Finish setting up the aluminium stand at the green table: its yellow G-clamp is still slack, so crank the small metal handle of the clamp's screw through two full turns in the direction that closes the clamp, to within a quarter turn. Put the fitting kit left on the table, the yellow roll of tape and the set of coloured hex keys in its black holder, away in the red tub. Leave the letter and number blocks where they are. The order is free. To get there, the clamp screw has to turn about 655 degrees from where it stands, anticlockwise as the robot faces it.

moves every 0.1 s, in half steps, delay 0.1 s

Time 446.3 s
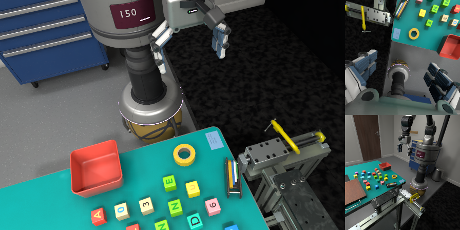C552 R502589362500600500404500473120e475476423

hold
R500504500
R500514500e500514500
R500526500e500528500
R500540500e500540500
R500548500e501544497
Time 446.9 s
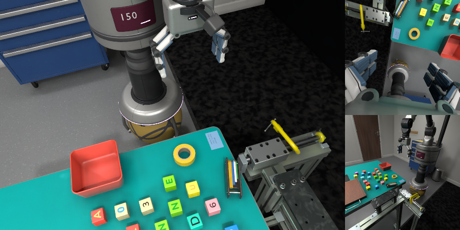C552 R502593362500600500404500473120e475479423

R500552500e502546496
R500548500e501544497
R500542500e500542500
R500542500e500542500
R500540500e498542501
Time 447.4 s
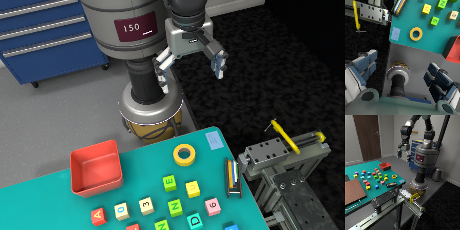C552 R502605362500600500404500473120e475491422

R500542500e500544500
R500542500e500544500
R500544500e500544500
R500544500e500544500
R500542500e500544500
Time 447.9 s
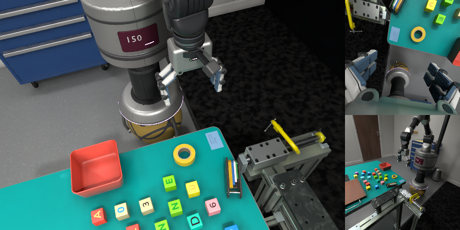C552 R502617362500600500404500473120e475502422

R500544500e500544500
R500538500e499542503
R500528500e499536505
R500514500
hold
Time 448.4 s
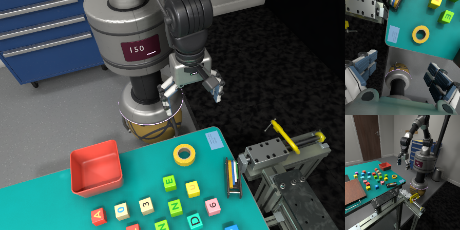C552 R502626362500600500404500473120e475513423

hold
hold
hold
hold
R491508470500500500468
R481518439500502500500
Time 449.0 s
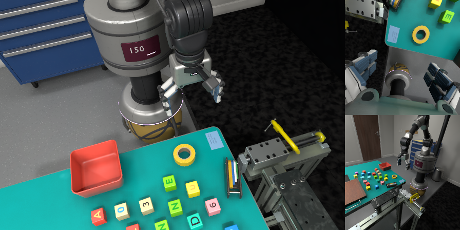C552 R502626362500600500404500473120e475513423

R472530416
R473536413500502500500
R477536427
R483534445498502501500
R492520472
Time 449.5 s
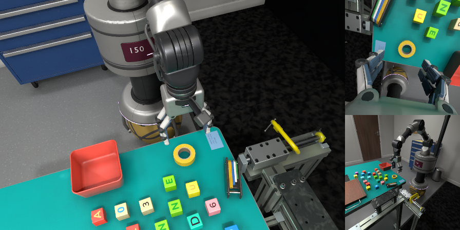C552 R496632345500600501404500474095e473528411

hold
hold
hold
R500500500
R501518497
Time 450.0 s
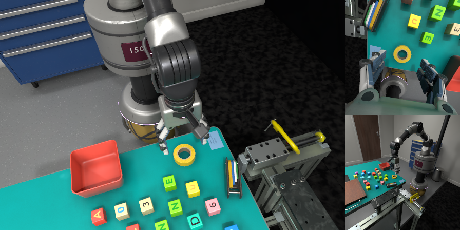C552 R495636340499600500403499474088e473532408

R501548497
R501574497
R500578500
R501560502499500498463
R501538502
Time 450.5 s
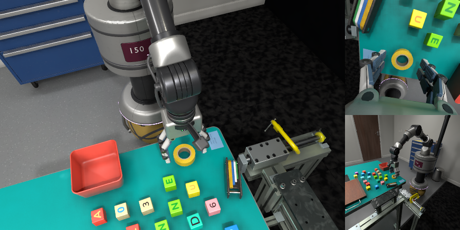C552 R495648339499600500403499474088e474539405

R500520500
R500508500
hold
hold
hold
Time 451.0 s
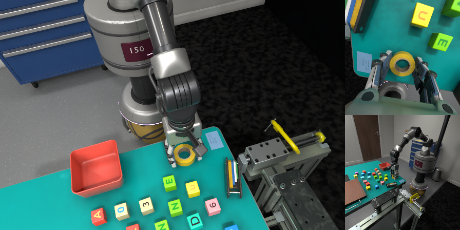C552 R495654339500600500403500474060e474542404

hold
hold
R500482500
R499458498
R495430499
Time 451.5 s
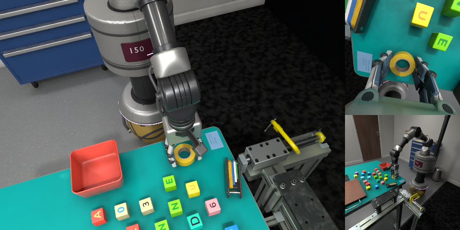C552 R495653339500600500403500474059e474541404

R483416499
R456418494
R430434489
R408462484503498501500
R400482482
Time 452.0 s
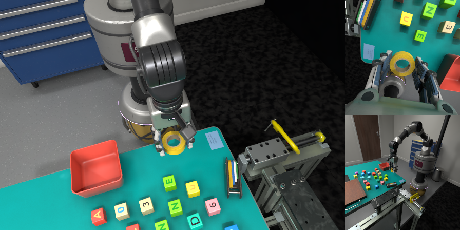C552 R487634338500600499403500474059e468530408

R397498481500498500500
R397504481
R395506482498498501500
R394506480
R399506480501498502500
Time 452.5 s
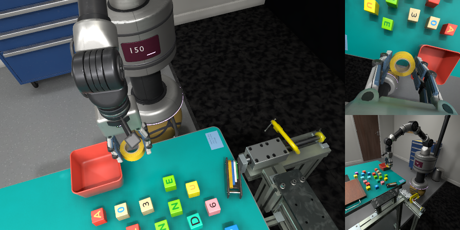C552 R460632333501600500404501472059e454530406

R402508482
R422508487
R441504492498500501500
R468502494
hold
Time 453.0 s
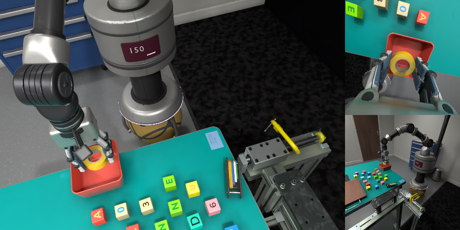C552 R437634329500600500404500472059e443535403

hold
hold
hold
R502534499
R501566497
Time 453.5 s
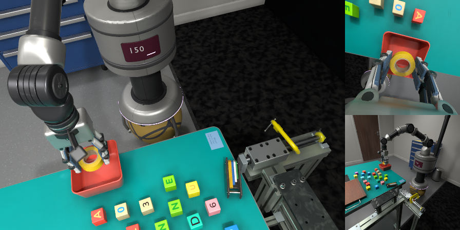C552 R436634329500600500404500472059e442535403

R501582497
R502572499
R501552502
R500530500500500500515
R500512500500500500513
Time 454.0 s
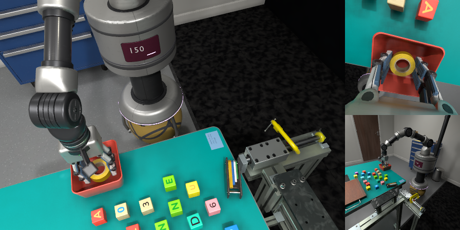C552 R436651329500600500404500472059e442545399

hold
hold
hold
hold
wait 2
R500482500
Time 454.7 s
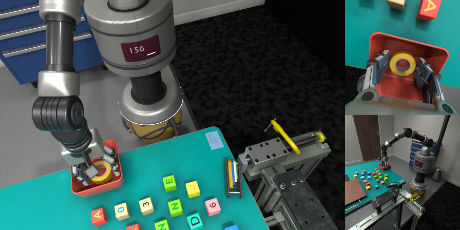C552 R436653328500600500404500472073e442546399

R502460499
R503430501
R510412501500500500490
R534412498497504499500
R564428498496508500500
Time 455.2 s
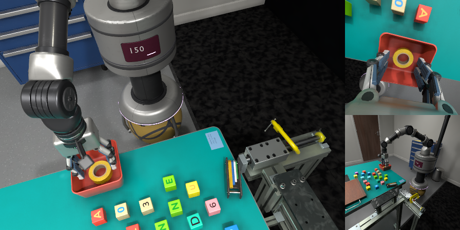C552 R437640329500600500404500472072e443538402

R588456498495510499500
R600476495495510499500
R607492495495512499500
R610500496493514500500
R607502495490514499500
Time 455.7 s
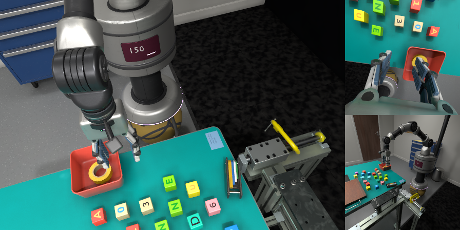C552 R456629328500600495402499479063e454530406

R604500493490514499500
R606500494492514498500
R607502495492514498500
R606502496492514498500
R603500496490514499500
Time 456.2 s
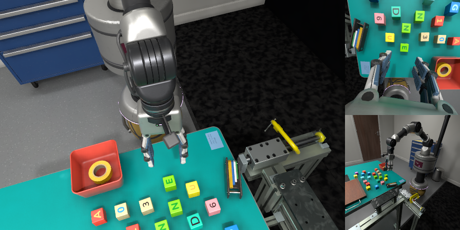C552 R487629326499599487400498494063e469531407

R607502495490514499500
R610506496492512498500
R605510495492512498500
R596514495492510498500
R579518499495508499500
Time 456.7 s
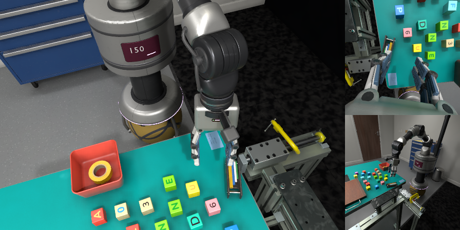C552 R515630325498598479400499506063e484539409

R557516498
R529510498499502498500
R511504498
hold
hold
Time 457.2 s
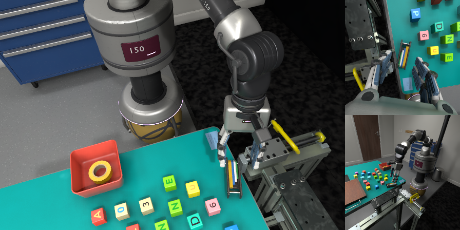C552 R528633325497597477401500510063e491548409

hold
hold
R495532491500496500500
R491566485500492500500
R490582480
R495572480500498500462
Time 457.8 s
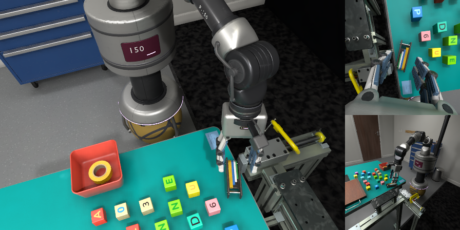C552 R527640323498597477400500507063e490553407

R497550488
R499532494
R501512497
hold
hold
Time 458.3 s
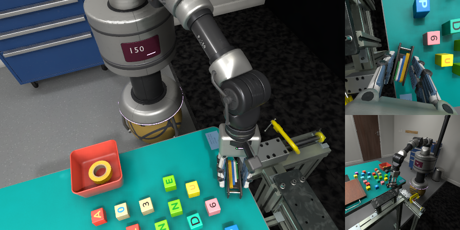C552 R526652321498597477400500506041e490565405

hold
hold
R500500500
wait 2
R500480500
R497454499
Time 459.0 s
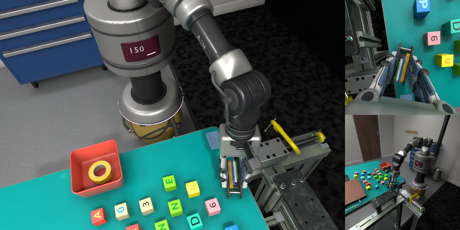C552 R526652320498597477400500506035e490565405

R490420499498504501500
R476404503500506500500
R448412506500510500500
R416436509500512500500
R396464510500514500500
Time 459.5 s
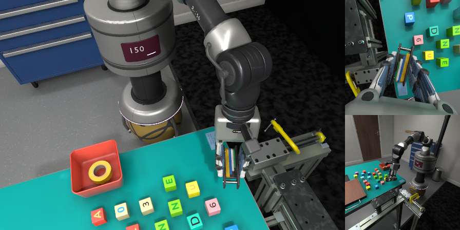C552 R523635321498597476400500509035e487548407

R389482510502516499500
R390496511502516499500
R387502511501516502500
R385502512501516502500
R387502511501518502500
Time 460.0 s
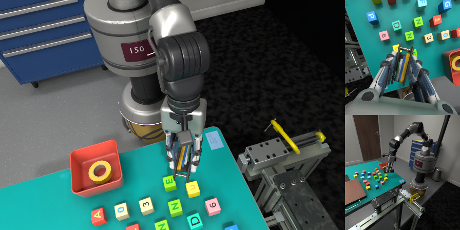C552 R492629323495597477403500524035e473531409

R387502511500518500500
R388502512500516500500
R385502512501516502500
R388504512501516502500
R390504511501514502500
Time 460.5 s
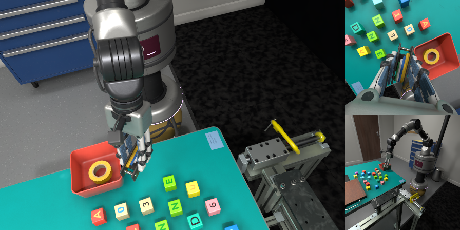C552 R463630326492597479408500538035e459524409

R393504509500512500500
R411504508500510500500
R434502507
R467500504499504503500
hold
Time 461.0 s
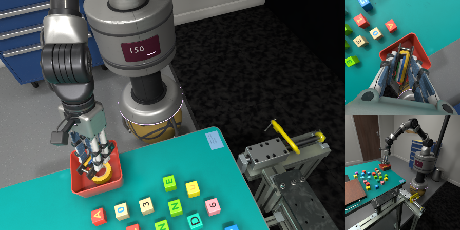C552 R438631328490597480412501547035e447523410

R500500500
hold
hold
R499526498
R497552499
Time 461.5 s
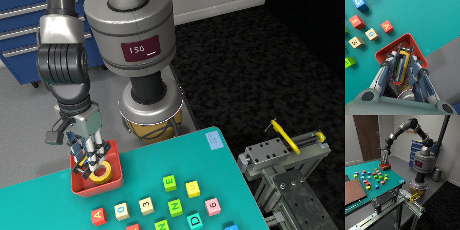C552 R436632329488597480412500548035e446523410

R497562499
R500550500
R500534500
R500522500500500500514
R500510500
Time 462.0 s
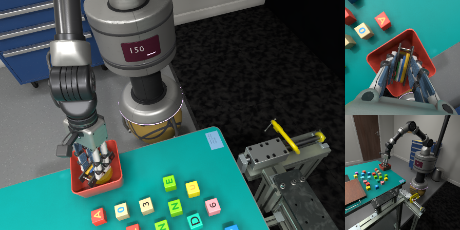C552 R436644328488597480412500548035e446530405

hold
hold
hold
hold
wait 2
R500480500
